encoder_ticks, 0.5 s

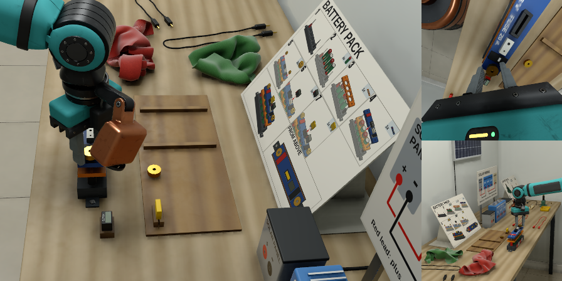R joints 8 -5 109 0 76 38, 593 -73 105, 0 0 -100, 72 69 0, 36. Camera 648 -741 719, 17 74 -65, 99 -13 11
2137,1990,3286,2049,2915,2486,36

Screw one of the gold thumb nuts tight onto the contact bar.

2135,1990,3285,2046,2917,1646,36
